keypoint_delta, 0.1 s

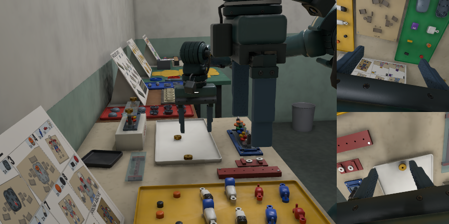R 66 306 959, 0 100 0, -100 0 -2, 64. L 93 124 414, 0 100 0, -1 0 -100, 110. Base. Camera 429, -1 26 97, 100 4 0

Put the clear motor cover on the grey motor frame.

R458501500499500500499500500 L500500500 B500500500
